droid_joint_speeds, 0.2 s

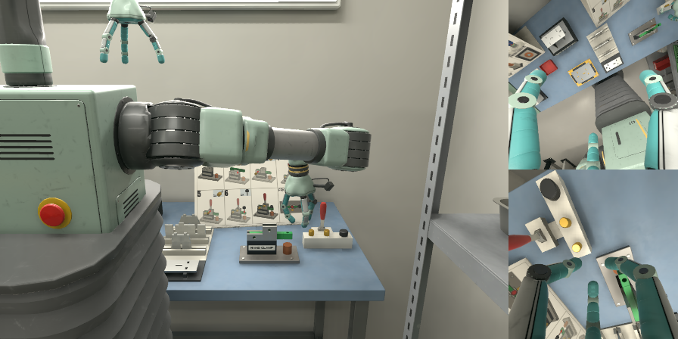R joints 68 67 -79 89 -133 99 44, 469 -493 104, 0 -9 -100, -62 78 -7, 40, tips 0 -28 146, 25 14 147, -25 14 147. L joints 141 1 -108 57 -88 133 -85, 453 -12 584, 0 0 -100, 0 -100 0, 142, tips 0 82 147, 71 -41 147, -71 -41 147. Torso joints 474. Base. Camera -512 -348 554, 96 0 -28, 0 -100 0

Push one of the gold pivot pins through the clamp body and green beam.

[-0.11, -0.19, -0.02, -0.85, 0.46, -0.38, -1.49, 0.72, 0.000, 0.000, 0.000, 0.000, 0.000, 0.000, 0.000, 0.000, 0.000, 0.00, 0.00, 0.00, 0.00, 0.00, 0.00, 0.00, 0.00, 0.000, 0.000, 0.000, 0.000, 0.000, 0.000, 0.000, 0.000, 0.000, 0.000, 0.000, 0.000, 0.00]
